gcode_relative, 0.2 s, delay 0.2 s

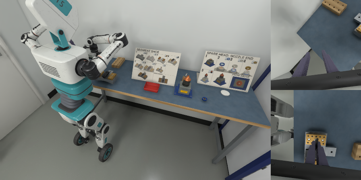R 350 20 122, 0 0 -100, 99 11 0, 6. L 384 330 285, 42 0 -91, -45 -87 -21, 44. Base. Camera -410 -799 779, 65 36 -67, 48 -88 0

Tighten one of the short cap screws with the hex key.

T1 G91 G1 X0.1 Y0.5 Z0.0 A-0.2 B0.2 C0.0 S41.0
